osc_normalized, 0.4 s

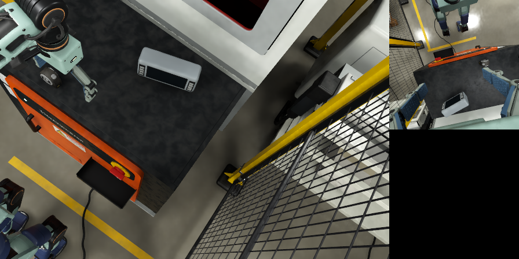R 439 -94 1381, 0 0 -100, -1 100 0, 138. Camera 188 -460 2194, 39 4 -92, 55 -81 20

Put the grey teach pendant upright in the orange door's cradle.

[0.302, -0.041, -0.210, -0.185, -0.049, 0.401, -0.88]
